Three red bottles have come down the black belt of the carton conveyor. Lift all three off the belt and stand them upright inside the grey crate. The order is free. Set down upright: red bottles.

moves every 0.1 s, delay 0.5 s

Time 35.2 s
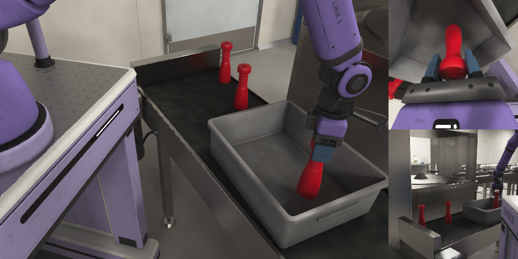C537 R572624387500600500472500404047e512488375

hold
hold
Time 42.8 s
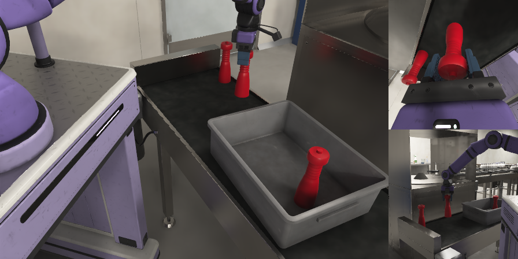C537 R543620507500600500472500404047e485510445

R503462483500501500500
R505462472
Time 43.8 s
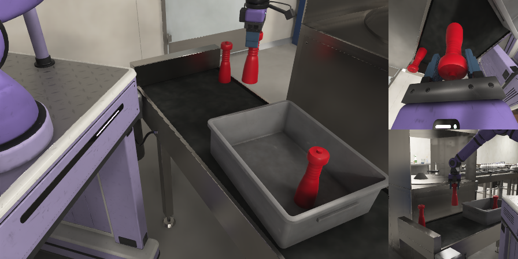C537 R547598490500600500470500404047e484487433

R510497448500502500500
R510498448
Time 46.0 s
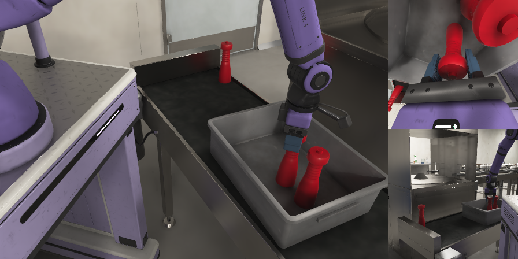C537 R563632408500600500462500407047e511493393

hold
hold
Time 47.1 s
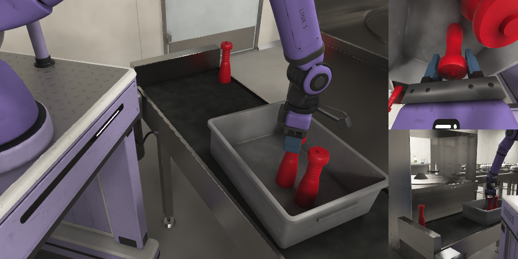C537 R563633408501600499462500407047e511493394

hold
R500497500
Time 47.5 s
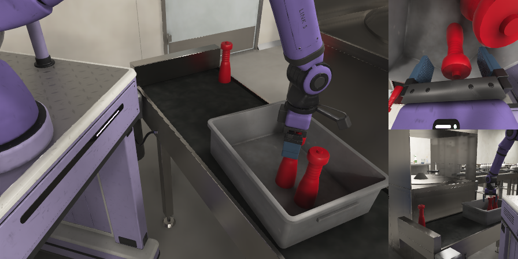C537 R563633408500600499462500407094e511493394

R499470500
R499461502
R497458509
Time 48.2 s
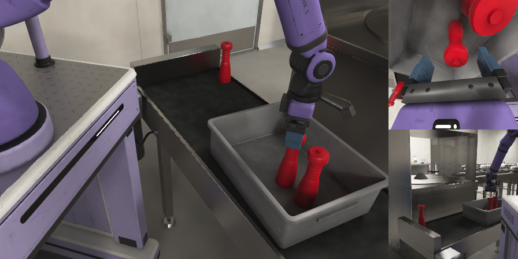C537 R563623408500600500462500407094e508488392

R487496548499496498500
R487498548499493497500
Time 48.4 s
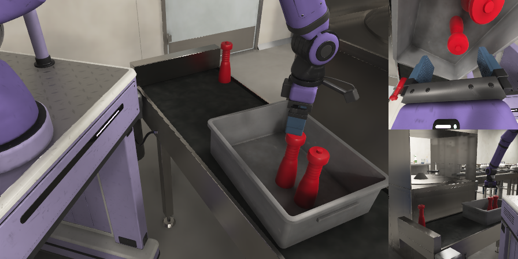C537 R562614411501600500462501407094e504481392

R488499549499491496500
R488499548499489494500
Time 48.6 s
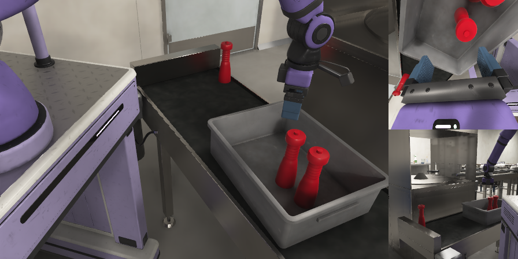C537 R560609419500600500462501407094e500477396

R488499548499487493500
R488498549499484492500
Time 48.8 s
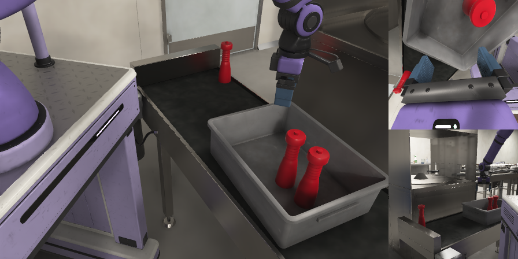C537 R558607430501600499464500407094e497476402

R489499549499483491500
R489498549500483491500
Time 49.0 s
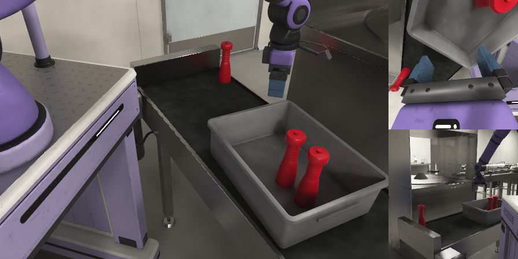C537 R555607440504600499470500405094e494477409

R488498549500484492500
R488498550501483491500
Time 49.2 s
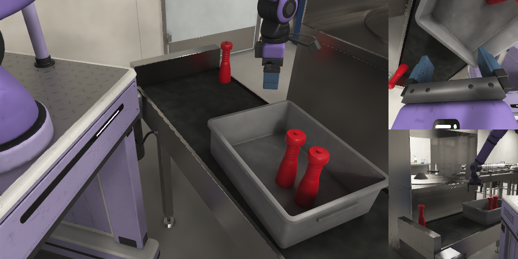C537 R554607448507600498476500403094e490478416

R488499549501483491500
R488499549502483491500
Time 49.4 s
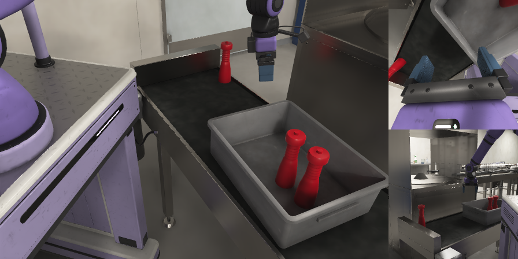C537 R551607462515599499491500400094e486479423

R487498551503483492500
R487498551503483492500
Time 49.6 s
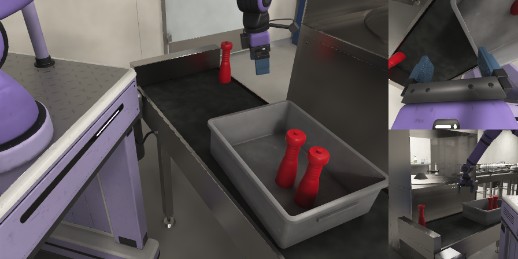C537 R549607470520598500500500400094e482481429

R487498550504483492500
R487498550505483492500
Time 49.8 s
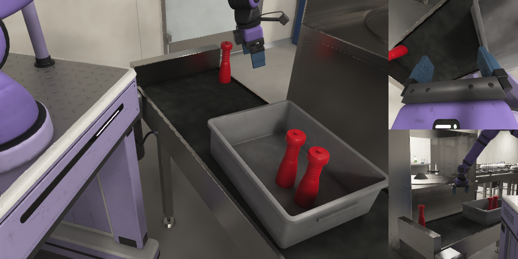C537 R547607482526597504513500401094e478483435

R487499550505483492500
R487500550505484493500
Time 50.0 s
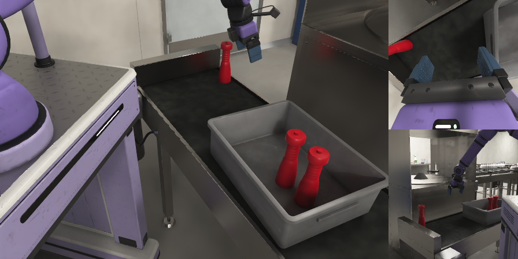C537 R544607492531595508526500403094e474485440

R487501550505485494500
R487503549505486494500
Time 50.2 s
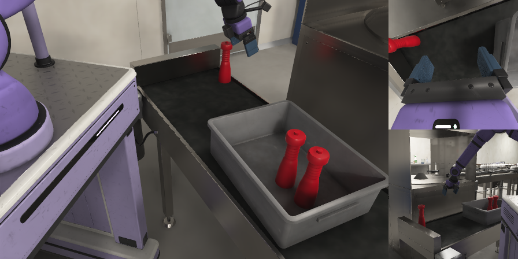C537 R541607507536592516541500409094e472488444

R486505548505488495500
R488509543504491497500
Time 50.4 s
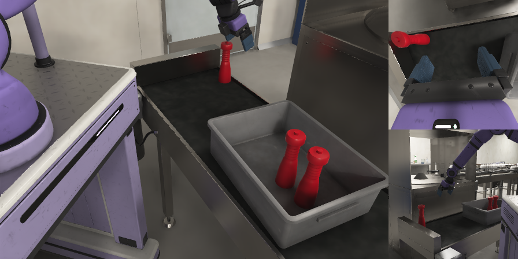C537 R539607518539589524553500415094e469491448

R490512536503494498500
R493514523
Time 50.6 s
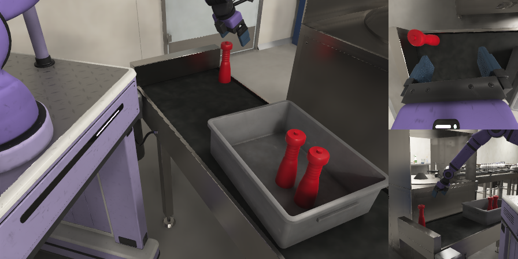C537 R536607529540586532563500422094e468494451

R495513511501498499500
R498506503
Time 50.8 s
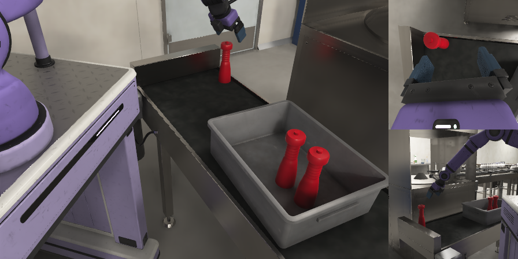C537 R534608540539583539570500429094e467499454

hold
R499498499
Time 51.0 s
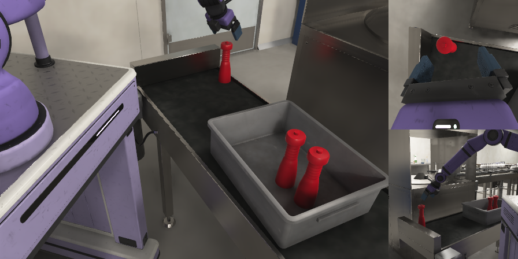C537 R531611549538582543575500433094e467506457

hold
R500499499
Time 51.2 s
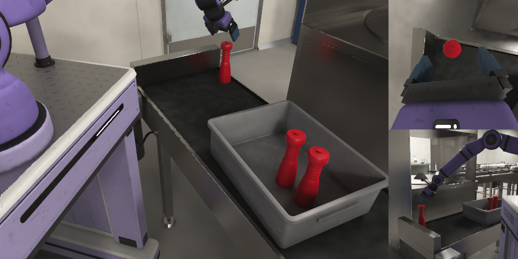C537 R530614554538581544576500435094e467512459

hold
R500503502
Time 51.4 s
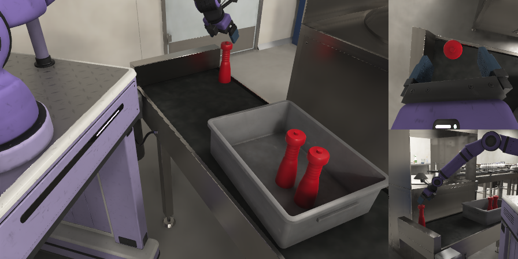C537 R530615554538581545576500436094e467514460

R502509506
R506519511
R509528514
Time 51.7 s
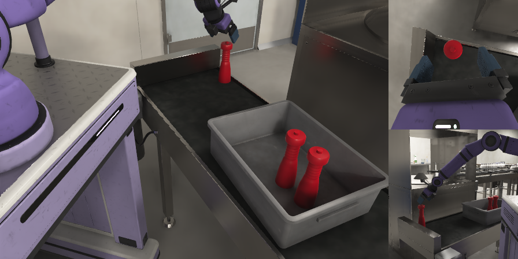C537 R530616554538581545576500435094e467514460

R509528513
R507520510
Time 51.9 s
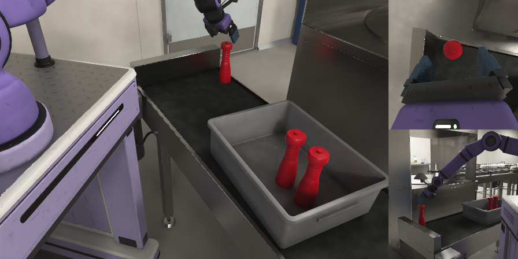C537 R530616554538581545576500435094e467514460

R504511506
R501504502
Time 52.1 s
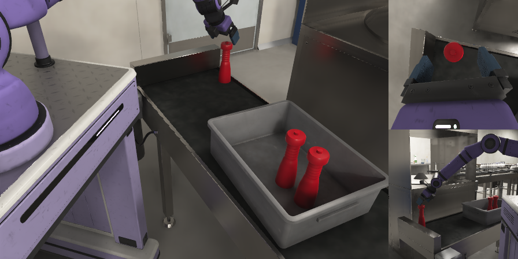C537 R531619556538581545576500435094e468517460

hold
R499499499500500500460
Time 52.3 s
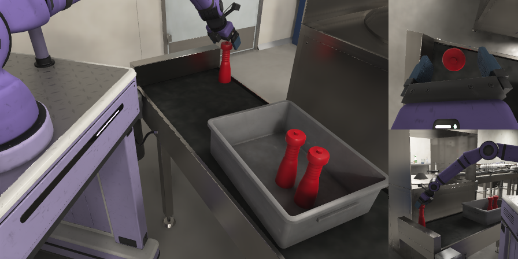C537 R533624559538581545576500435094e470527461

R499499499500500500460
R499499499500500500460
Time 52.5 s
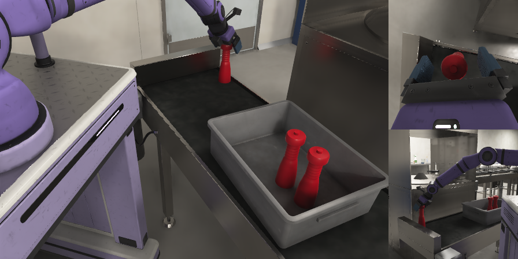C537 R535630562538581545576500435094e471535462

R499499499500500500460
R499499500500500500490
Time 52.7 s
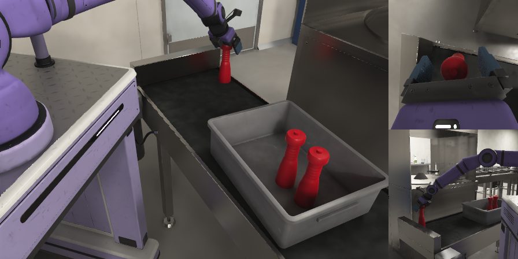C537 R535631562538581545576500435094e471538462

R499499500500500500490
R499499499500500500490
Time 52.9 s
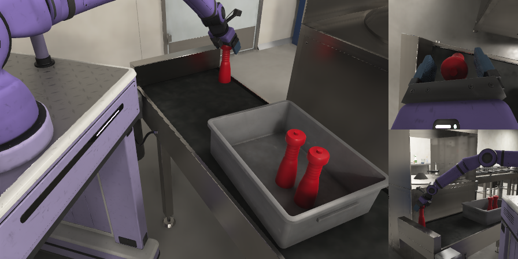C537 R535631562538581545576500435069e471538462

hold
hold
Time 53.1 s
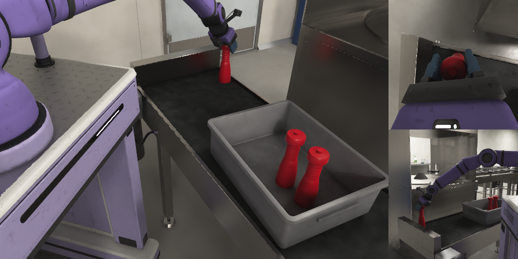C537 R535631562538581545576500435048e471538461

hold
hold
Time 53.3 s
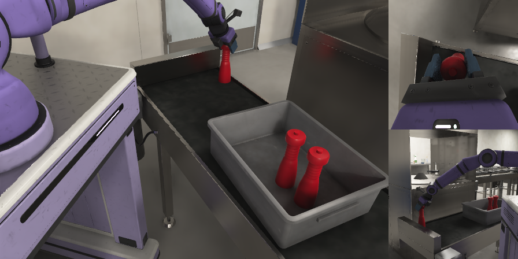C537 R536631562538581545576500435047e471538461

R499491500
R499483500
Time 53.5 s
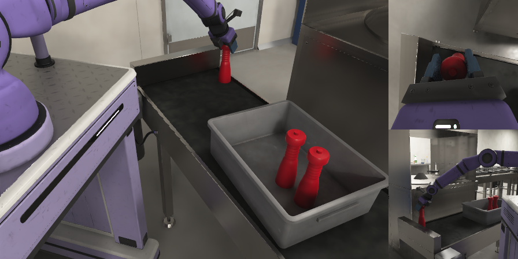C537 R536631562538581545576500435047e471538461

R499473500
R499468500
R499471500
R499479500
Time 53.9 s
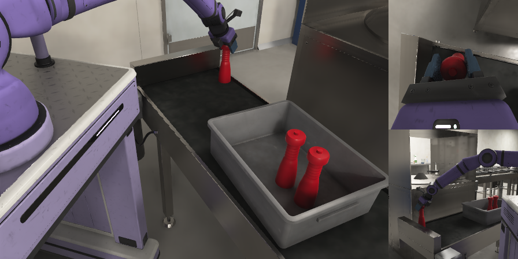C537 R536631562538581545576500435047e471538461

R499488500
hold
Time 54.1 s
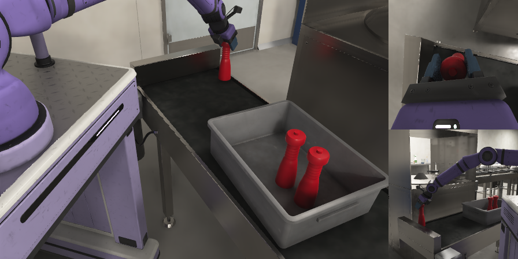C537 R535627562538581545576500435047e471535461

hold
R499490498
